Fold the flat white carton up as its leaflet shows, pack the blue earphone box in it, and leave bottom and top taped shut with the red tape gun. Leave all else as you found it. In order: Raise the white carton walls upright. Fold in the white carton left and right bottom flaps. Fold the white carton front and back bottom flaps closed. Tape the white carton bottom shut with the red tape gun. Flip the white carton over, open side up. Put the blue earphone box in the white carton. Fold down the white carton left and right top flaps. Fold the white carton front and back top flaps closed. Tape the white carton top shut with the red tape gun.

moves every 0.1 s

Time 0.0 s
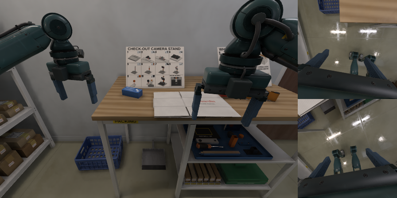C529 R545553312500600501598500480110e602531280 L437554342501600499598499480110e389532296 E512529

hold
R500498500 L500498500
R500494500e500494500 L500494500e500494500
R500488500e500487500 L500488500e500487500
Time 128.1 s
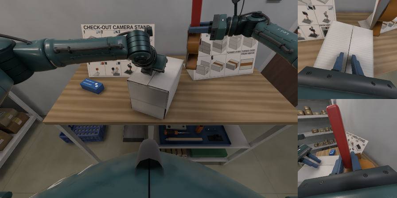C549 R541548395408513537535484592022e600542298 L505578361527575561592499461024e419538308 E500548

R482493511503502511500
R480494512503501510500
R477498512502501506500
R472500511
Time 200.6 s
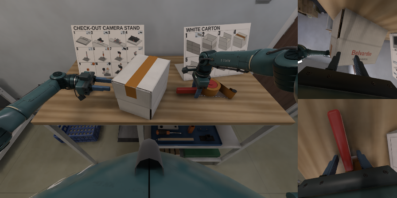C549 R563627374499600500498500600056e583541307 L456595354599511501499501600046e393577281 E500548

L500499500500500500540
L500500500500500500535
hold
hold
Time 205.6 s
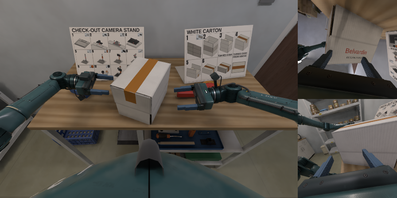C549 R526597337401514500500500600090e617561277 L456595354599511501499501600090e393577281 E500548

B538500500
B525500500
hold
hold
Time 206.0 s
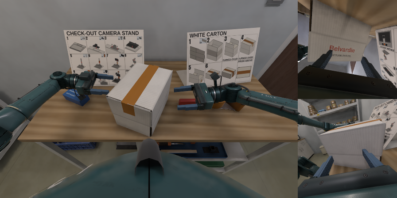C549 R526597337401514500500501600090e617560275 L456595353599511501499501600090e393577280 E500548

hold
hold
hold
hold
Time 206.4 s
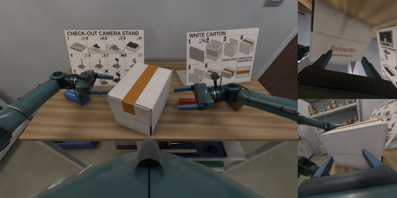C549 R526597337401514500500500600090e617561276 L456595354599511501499501600090e393577281 E500548

hold
R498501500 L503501500
R496502499 L507502500
R493502497 L512504499500500501500
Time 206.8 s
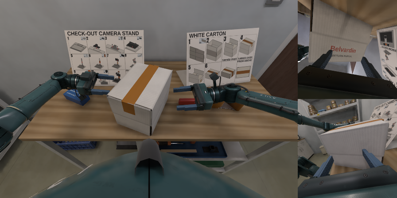C549 R525598337401514500500500600090e617561276 L457596354599511501499501600090e393578281 E500548

R491503497 L514506499
R490504497 L516507500
R491503497501500500500 L515507500500500501500
R493503497 L512505499
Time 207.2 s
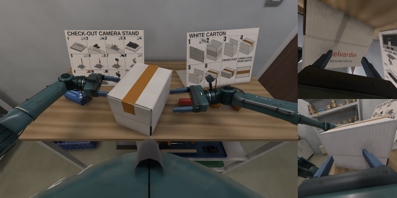C549 R521599335401513500500500600090e616562277 L463598354599512501499501600090e395579281 E500548

R495502499 L508503499
R495501501 L506502498
R495501502 L505501498
R496500501 L504500499
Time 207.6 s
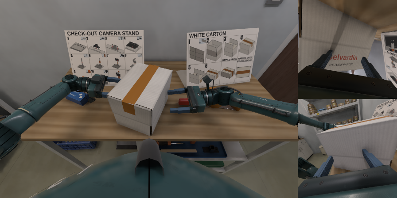C549 R519599335401513500500499600090e615563278 L467599353599513501499501600090e396580281 E500548

R497500501 L503499498
R498500502 L503499496
R497500504 L502499495
R496500506 L502500493
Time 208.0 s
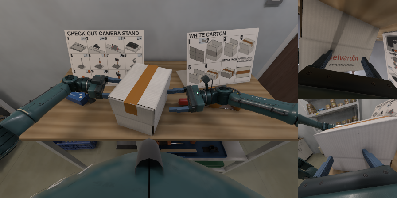C549 R518600337401514501500499600090e614563279 L468599351599513501499501600090e395581280 E500548

R496500507 L503499490
R496499507 L504499489
R495499507 L503500489
R495500508 L503500490
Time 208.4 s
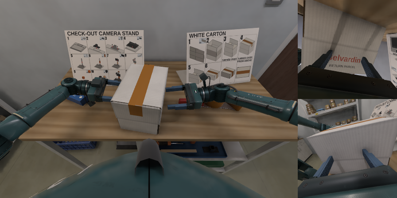C549 R517600340401514500500499600090e612564281 L469599347599513501499501600090e392581276 E500548

R494500507 L504499490
R494500506 L504499491
R494500506 L504500491
R495500504 L504501493
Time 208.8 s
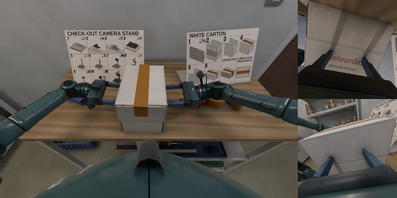C549 R514600343401513500500499600090e610564284 L470599342599513501499500600091e390582273 E500548

R496500502 L503500496
R497500502 L504499497500500500500
R497500502
R496500502 L505501499
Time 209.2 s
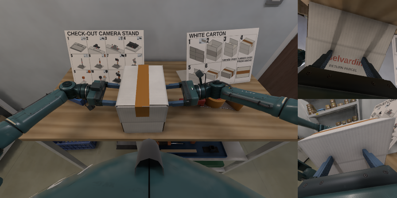C549 R514600344401513499499499600091e609564285 L470599341599513502498500600090e389582272 E500548

L505501499
R495500501
hold
hold
R496494500 L505494498501501500500
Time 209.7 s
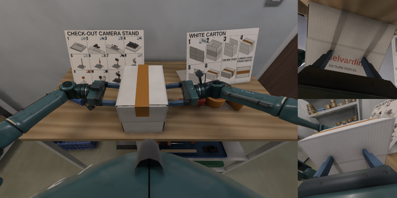C549 R514599344401514499498499600091e609564285 L470599342599513502498500600090e389582272 E500548

R496488500501501500500 L505488498e497494502
R496486501502501500500 L505486498502501500500
R495486501503501500500 L505487498503501500500
R495486501504501500500 L505488498504501500500
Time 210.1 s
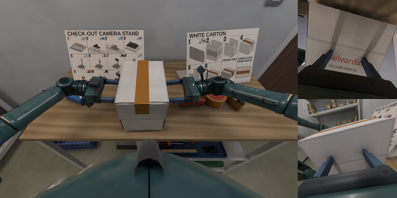C549 R514594344401514499498496600091e610562285 L470593342599514503498497600090e387579272 E500548

R496487501505501501500 L506488498505501500500
R495487501506501501500 L506488498507501499500
R495487500508501501500 L505488498508502499500
R495487500510501501500 L505489498510502499500
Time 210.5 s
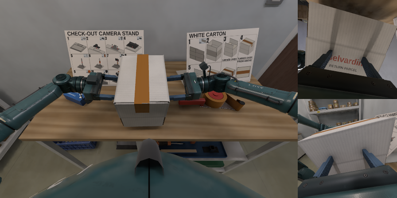C549 R514589344401513500498485599091e611561284 L470588342599512504498486599090e386578272 E500548

R495487500512501501500 L505490498512501499500
R495487500514501502500 L505489498514501499500
R494488500516501502500 L505489498516502499500
R494489501517501502500 L505490498517502498500
